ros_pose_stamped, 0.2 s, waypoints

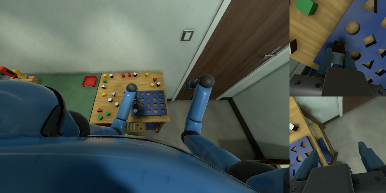R 586 -215 1030, 43 0 -90, 0 -100 0, 94. L 439 199 861, 0 0 -100, 65 -76 0, 28. Base. Camera 95 16 1636, 48 13 -87, 25 -97 0
right_pose: {position: {x: 0.5864, y: -0.2149, z: 1.0295}, orientation: {x: 0.975, y: -0.001, z: 0.222, w: 0.002}}
right_gripper: {position: 0.0940}
left_pose: {position: {x: 0.4388, y: 0.1993, z: 0.8609}, orientation: {x: -0.938, y: -0.346, z: 0.001, w: 0.002}}
left_gripper: {position: 0.0279}
base: {forward: 0.0000, left: 0.0000, turn_left: 0.000}

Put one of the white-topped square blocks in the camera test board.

right_pose: {position: {x: 0.5861, y: -0.2147, z: 1.0299}, orientation: {x: 0.975, y: 0.000, z: 0.222, w: 0.002}}
left_pose: {position: {x: 0.4413, y: 0.1963, z: 0.8582}, orientation: {x: -0.936, y: -0.353, z: 0.000, w: -0.001}}
left_gripper: {position: 0.0000}
base: {forward: -0.0001, left: -0.0001, turn_left: 0.000}
